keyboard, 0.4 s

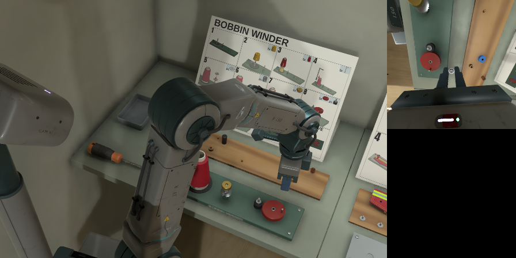R 238 975 764, 1 100 0, 28 0 96, 15. Base. Camera 1046, 1 72 70, 100 -1 0

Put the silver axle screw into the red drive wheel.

> a26 f13 s42 q11 x5
